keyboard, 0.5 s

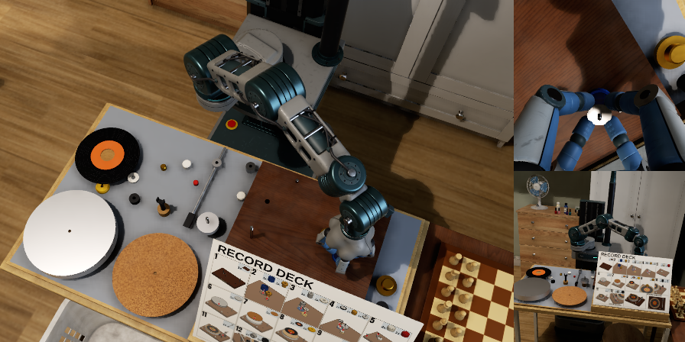R 219 1201 394, 0 100 0, -25 0 -97, 25, tips 0 -22 157, 22 0 157, 0 22 157, -22 0 157. Base. Camera 2053, 1 89 45, 100 -1 0

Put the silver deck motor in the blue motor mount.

> f14 x15 thumb 0 -1 0 index 2 0 1 middle 0 1 0 ring -2 0 1
